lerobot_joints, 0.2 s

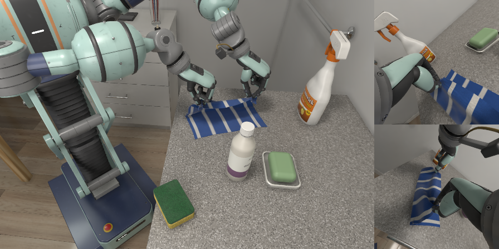R joints 97 -16 -93 67 -107 58 -138, 508 291 87, 1 1 -100, 67 74 1, 0, tips 15 41 123, 16 56 124, 7 45 63, -10 43 56. L joints -40 126 25 103 72 -56 86, 578 440 86, 0 1 -100, -80 -60 0, 0, tips 16 -41 123, 16 -55 124, 7 -45 62, -10 -43 56. Torso joints 379. Camera 915 -92 531, -56 45 -70, 63 78 0
{"right_j1.pos": 96.7, "right_j2.pos": -15.6, "right_j3.pos": -93.2, "right_j4.pos": 67.4, "right_j5.pos": -107.1, "right_j6.pos": 57.9, "right_j7.pos": -137.9, "right_grip.pos": 0, "right_thumb_x.pos": 15.4, "right_thumb_y.pos": 41.0, "right_thumb_z.pos": 122.5, "right_index_x.pos": 16.4, "right_index_y.pos": 55.6, "right_index_z.pos": 124.0, "right_middle_x.pos": 6.6, "right_middle_y.pos": 45.1, "right_middle_z.pos": 63.1, "right_ring_x.pos": -9.8, "right_ring_y.pos": 42.9, "right_ring_z.pos": 56.0, "left_j1.pos": -39.7, "left_j2.pos": 125.8, "left_j3.pos": 25.2, "left_j4.pos": 103.1, "left_j5.pos": 71.7, "left_j6.pos": -55.6, "left_j7.pos": 85.8, "left_grip.pos": 0, "left_thumb_x.pos": 15.8, "left_thumb_y.pos": -40.7, "left_thumb_z.pos": 122.9, "left_index_x.pos": 16.4, "left_index_y.pos": -54.9, "left_index_z.pos": 123.8, "left_middle_x.pos": 6.9, "left_middle_y.pos": -44.9, "left_middle_z.pos": 62.5, "left_ring_x.pos": -10.0, "left_ring_y.pos": -43.3, "left_ring_z.pos": 55.6, "t1.pos": 378.9}

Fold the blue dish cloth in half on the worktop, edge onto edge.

{"right_j1.pos": 94.5, "right_j2.pos": -14.6, "right_j3.pos": -94.2, "right_j4.pos": 65.1, "right_j5.pos": -107.3, "right_j6.pos": 55.6, "right_j7.pos": -141.0, "right_grip.pos": 0, "right_thumb_x.pos": 16.4, "right_thumb_y.pos": 52.8, "right_thumb_z.pos": 117.8, "right_index_x.pos": 18.2, "right_index_y.pos": 43.9, "right_index_z.pos": 119.2, "right_middle_x.pos": 6.5, "right_middle_y.pos": 45.2, "right_middle_z.pos": 63.6, "right_ring_x.pos": -9.8, "right_ring_y.pos": 42.8, "right_ring_z.pos": 56.4, "left_j1.pos": -45.3, "left_j2.pos": 129.1, "left_j3.pos": 26.8, "left_j4.pos": 99.1, "left_j5.pos": 71.3, "left_j6.pos": -52.7, "left_j7.pos": 87.9, "left_grip.pos": 0, "left_thumb_x.pos": 17.0, "left_thumb_y.pos": -52.3, "left_thumb_z.pos": 118.7, "left_index_x.pos": 18.3, "left_index_y.pos": -43.3, "left_index_z.pos": 119.1, "left_middle_x.pos": 6.8, "left_middle_y.pos": -44.5, "left_middle_z.pos": 62.9, "left_ring_x.pos": -9.9, "left_ring_y.pos": -42.6, "left_ring_z.pos": 55.7, "t1.pos": 378.9}
